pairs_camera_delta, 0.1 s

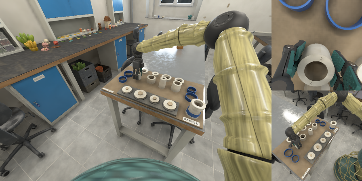R 16 -129 866, 0 75 66, 47 -58 66, 59. Base. Camera 1401, 0 -74 -67

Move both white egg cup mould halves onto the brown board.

position x=+7 y=+0 z=+18 rotation rx=+0.6 ry=+0.1 rz=-0.2 grip=-12 | base forward=+0 left=+0 turn_left=+0.0
